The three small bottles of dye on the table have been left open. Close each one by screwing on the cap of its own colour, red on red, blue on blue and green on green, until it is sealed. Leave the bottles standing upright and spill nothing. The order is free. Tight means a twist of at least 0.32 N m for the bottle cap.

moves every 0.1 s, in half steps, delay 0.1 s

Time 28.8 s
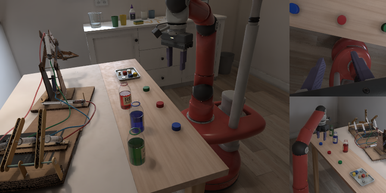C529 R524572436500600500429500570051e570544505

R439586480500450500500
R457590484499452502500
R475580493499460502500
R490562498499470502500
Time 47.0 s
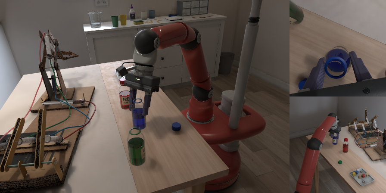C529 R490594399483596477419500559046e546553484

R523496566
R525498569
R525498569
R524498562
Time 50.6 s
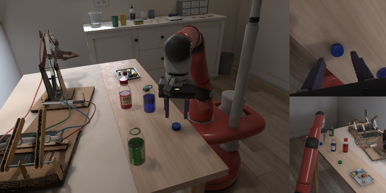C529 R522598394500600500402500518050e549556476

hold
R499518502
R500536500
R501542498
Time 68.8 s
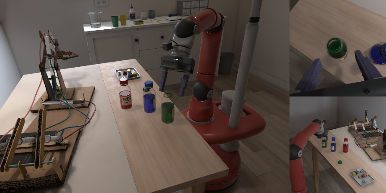C529 R519582413473583451413500549066e581543514

R487456556518500489500
R463484571524500487500
R450498594524500487500
R448502604524498487500
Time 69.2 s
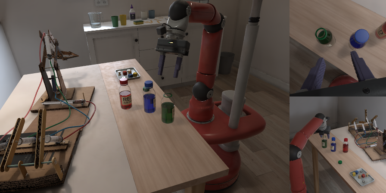C529 R515573428479590463413500549051e581543515

R449502604524498487500
R451510605524500487500
R454520604524500487500
R455538596524500487500
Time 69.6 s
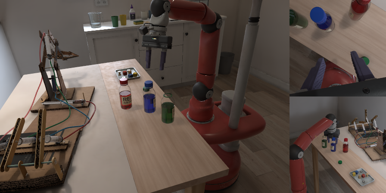C529 R505575450489597479412500548051e578543514

R457556588524500487500
R465572570525500489500
R477578549523500489500
R487568527514500493500
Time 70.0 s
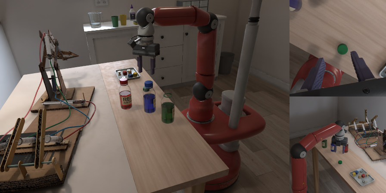C529 R496588467498600496412500548051e573543512

R495552511
R502528505
hold
hold
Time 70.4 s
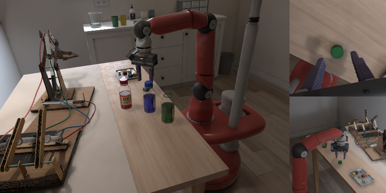C529 R495598469500600500412500548051e571543512

hold
R502518501
R504538502
R504544502
R504538502
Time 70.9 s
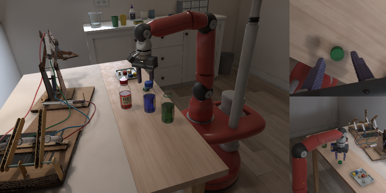C529 R495602469500600500412500548051e572543512

R504528502
R504516502
R502506501
hold
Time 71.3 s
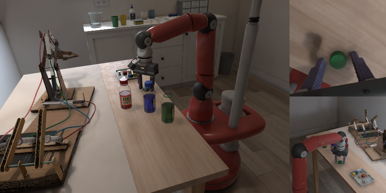C529 R496609469500600500412500548051e572543512

hold
R501498503500500500460
R501498503500500500460
R501498503500500500460
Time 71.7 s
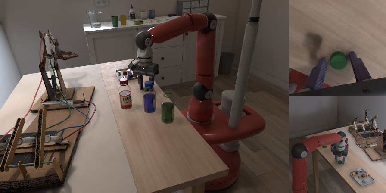C529 R496609469500600500412500548038e572543512

R501498503500500500469
hold
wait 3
R501470498500476500500
R503438495500448500500
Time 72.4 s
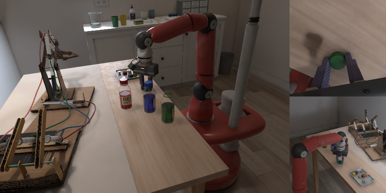C529 R496609469500600500412500548029e572543512

R508414482500426500500
R513402466500412500500
R520404448500406500500
R525414432500404500500
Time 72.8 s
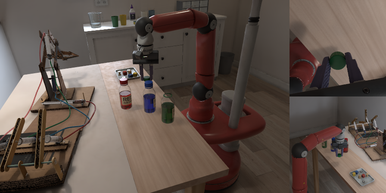C529 R497592465500600500400500497029e571543511

R530432417499404502500
R530448406497404505500
R532464398498404508500
R534478394499404513500
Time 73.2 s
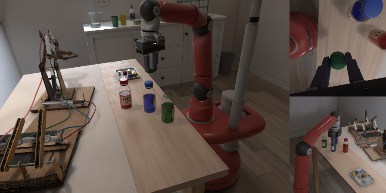C529 R503576447498600499427498431029e564544505

R537488392500404513500
R537492392502404514500
R534498399501410516500
R529500408501420516500
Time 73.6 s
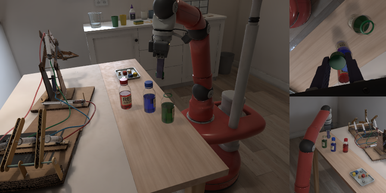C529 R511573423490599496493495400029e558547495

R524506429503436512500
R516512452505452509500
R508508477502474505500
hold
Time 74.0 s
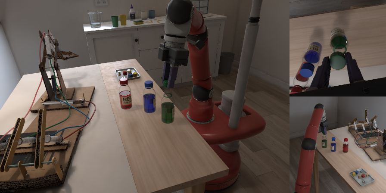C529 R516575407484598492542500409029e555550487

R501498503
hold
hold
R500506504
R497512505
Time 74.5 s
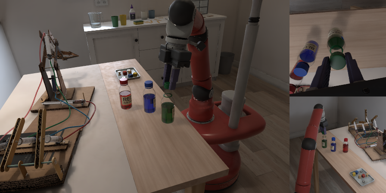C529 R516575406483598492545500411029e555550486

R497512505
R501508503
R500504500
R497502501
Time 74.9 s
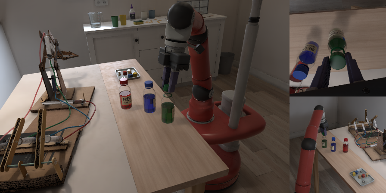C529 R515578406483598492545500411029e556549488

R499504502
R501504503501500498500
R503502503504500491500
R501502503508500482500
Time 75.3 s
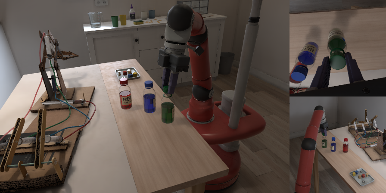C529 R515579406484598492545500411029e555549488

R501502503510500478500
R501502503510500478500
R501500503506500487500
hold
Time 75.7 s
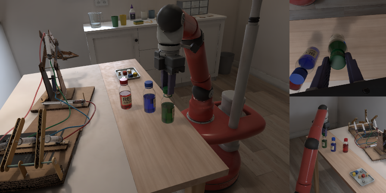C529 R515579406498600499545500411029e549553481

hold
hold
R499506502
R499512502500506500500
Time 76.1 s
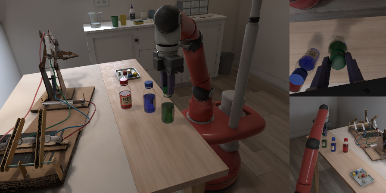C529 R515579406500600500545500411029e548554480

R499510502500532500500
R499510502500564500500
R499514502502592501500
R498514499502610501500
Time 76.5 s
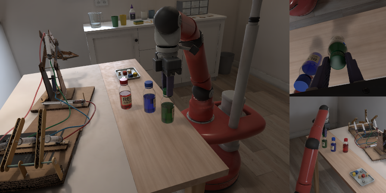C529 R515581406500600499522499402029e549554481

R498516499501618498500
R497516501501620498500
R497516501500620500500
R498516499502618501500
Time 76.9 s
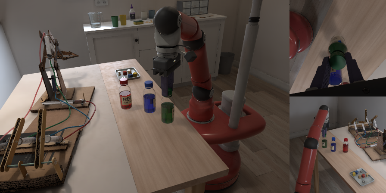C529 R515581406500600499441500419029e551553480

R498516499503618499500
R498516499500618500500
R497516501500618500500
R499516502500618500500
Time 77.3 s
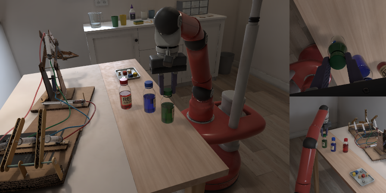C529 R515581406500600500400500495029e553553478

R500516500500620500500
R500516500501620498500
R498516499501618498500
R498516499500618500500
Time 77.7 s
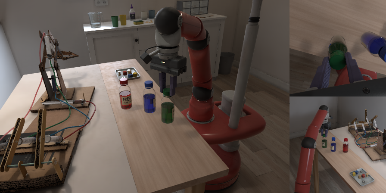C529 R515581406500600500434500575029e555553478

R500518500500618500500
R500518500500618500500
R498518499501606498500
R498516499501588498500
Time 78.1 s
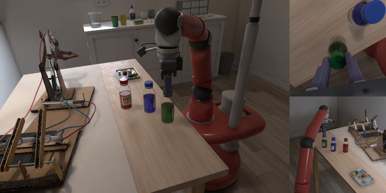C529 R515581406499600500516501599029e557553477

R499508502500554500500
R501502503500520500515
R501500503500504500514
R501498503500500500500
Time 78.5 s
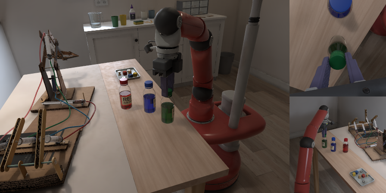C529 R515581406500600500555500584036e557553476

hold
R501494503
R501480503
R501466503
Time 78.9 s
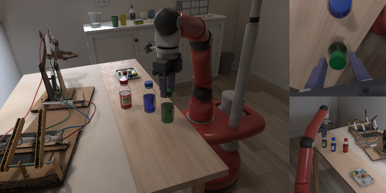C529 R515581406500600500555500584043e557553476

R501472503
R502488501500500500472
R502500501
R501506503
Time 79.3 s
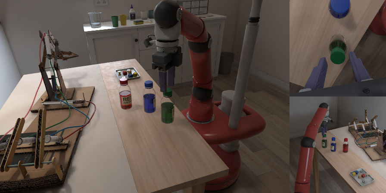C529 R515576406500600500555500584037e556555474

R501512503
R502518501
R502522501500504500500
R501532498501510498500
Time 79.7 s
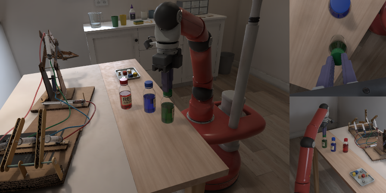C529 R515578406500600500555501584015e556554475

R500538496503518499500
R498544495503528499500
R498546495503542497500
R496548494504552495500
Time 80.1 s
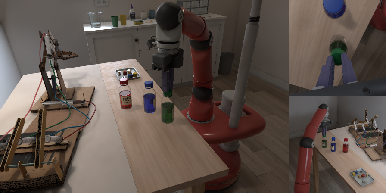C529 R515578406498600498565502576015e557553476

R496548494504556495500
R496548494503556497500
R497548492503550497500
R495548491503540497500
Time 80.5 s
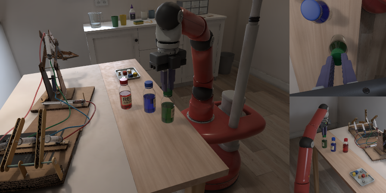C529 R515578407499600499589502545015e558554475

R495548491503524497500
hold
hold
R497534492
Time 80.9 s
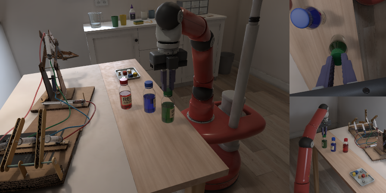C529 R515578407499600499596501529015e558554474

R498518495
R499500497501504498500
R500480500500502500540
R506460511497502501540
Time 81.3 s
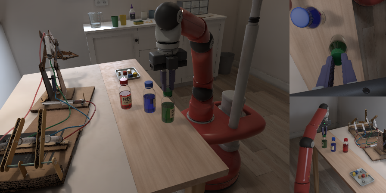C529 R515578406500600501596500528015e557555473

R512450526497502501540
R521456541497500501540
R526464549500500500537
R530474554
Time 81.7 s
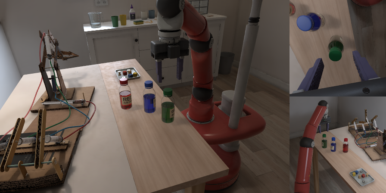C529 R518569410500600499596501527065e558553475

R528484548
R521492536
R511496523
R507498510
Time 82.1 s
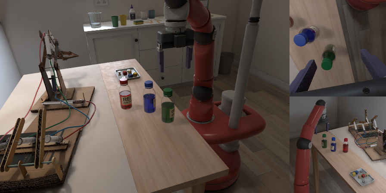C529 R523565420500600500596500527088e563548486

hold
R501500503
hold
hold
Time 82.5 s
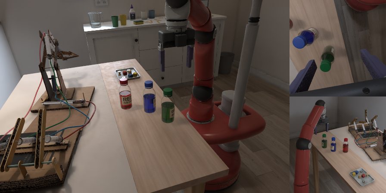C529 R524565421500600500596500527088e564548487

hold
hold
hold
hold
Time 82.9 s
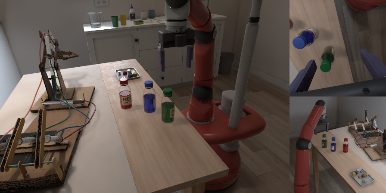C529 R524565421500600500596500527088e564548487

hold
hold
hold
hold
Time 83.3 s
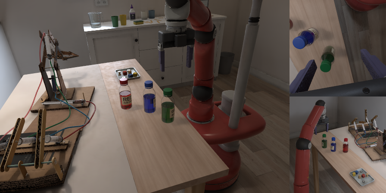C529 R524565421500600500596500527088e564548487

done
